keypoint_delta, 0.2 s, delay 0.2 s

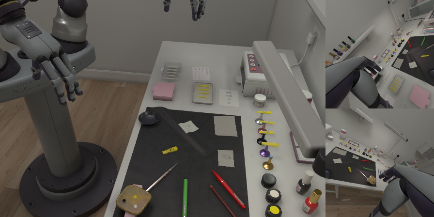R -243 377 553, 0 100 0, 83 0 -55, 106, tips 16 -12 136, 28 115 137, 5 116 138, -18 116 134. L 62 364 953, 0 100 0, -83 0 55, 98, tips 17 6 137, 28 -108 138, 5 -109 138, -17 -110 134. Camera 660, 0 63 78, 100 0 0

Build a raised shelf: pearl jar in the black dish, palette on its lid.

R500500500 L557544473528502482483499517t500478501i499514501m500513500r501513500
